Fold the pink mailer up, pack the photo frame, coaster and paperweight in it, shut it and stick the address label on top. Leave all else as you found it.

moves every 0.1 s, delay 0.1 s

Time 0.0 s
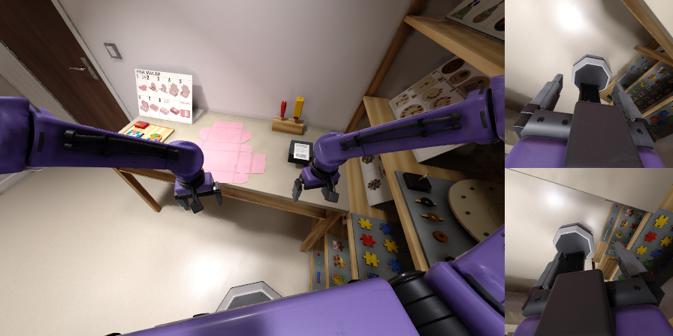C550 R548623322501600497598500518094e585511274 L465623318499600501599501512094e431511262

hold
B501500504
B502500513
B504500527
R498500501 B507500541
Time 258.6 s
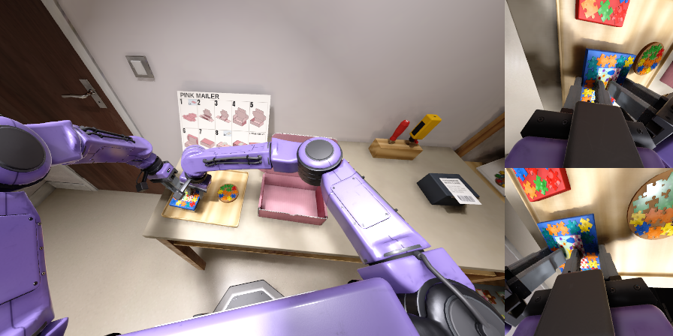C550 R444642336474597502595526481036e539571315 L433641342534594494591466476028e420535283

R501493500 L511496498
R502491500 L513494497499500498507
R504491499 L515492497
R506490499 L517491497
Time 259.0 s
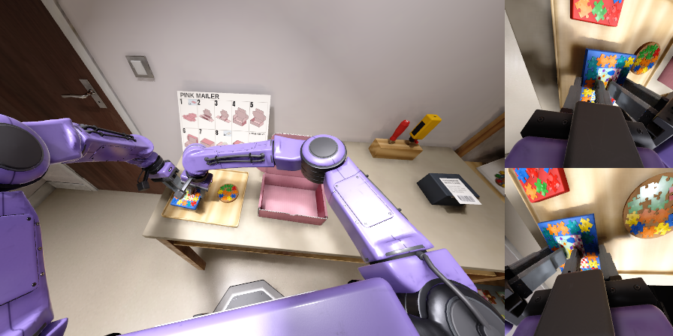C550 R446640336474597502595526481037e542569315 L436638342534594494591466476029e421533283

R509489499 L519491497
R512488499 L520491497
R515488498 L521490497
R518488498500500502500 L522490497500500498500
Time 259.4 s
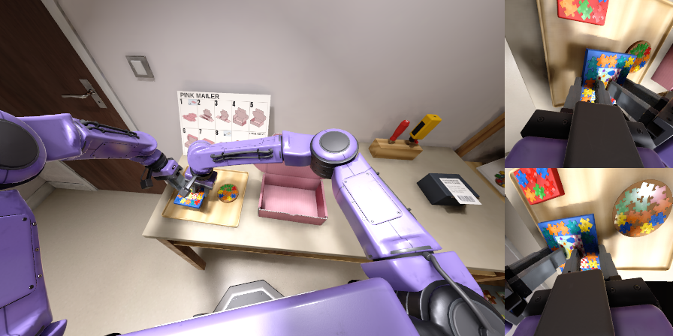C550 R451636335474596503595526481036e548566316 L441635341534594494591466476028e424530281

R520489498 L523490497
R521490498 L522491498
R522491498 L522491498
R523492498 L521492498
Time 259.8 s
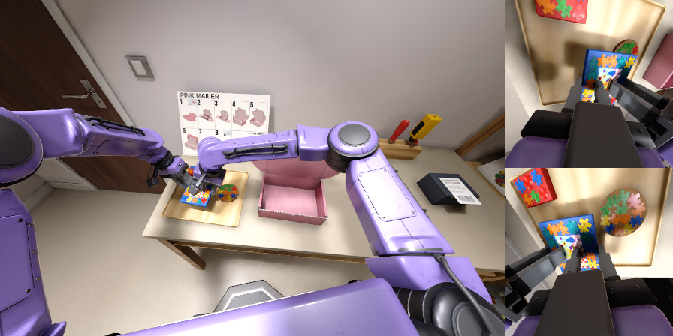C550 R459632334473596502594527481034e556562317 L448632340535594494591465476026e427527280

R524493499500499501514 L521492499
R525494498 L521493499
R523494499 L522494499
R520495499499500499486 L524495498500499500500
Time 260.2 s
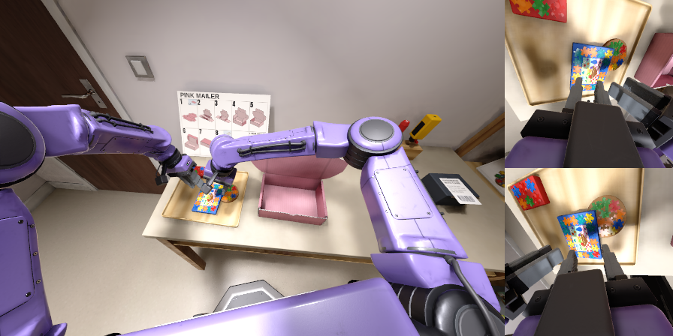C550 R468630334471596503594529482048e566559316 L456629340535593494590464476025e430525279

R518496500 L526496497
R517496500 L527497497
R517497500500500500500 L528497497
R517498499 L528497497
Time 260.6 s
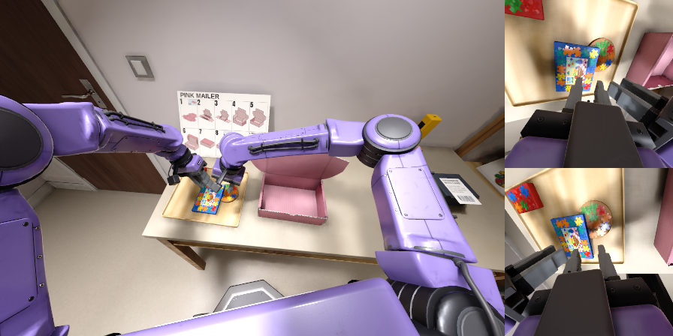C550 R475628334472596502594528482034e572557315 L466628339535593494591465477025e435524278

R517498499 L528497497
R517498499 L528497497
R517498499 L528497497
R517498499500499500500 L527498497
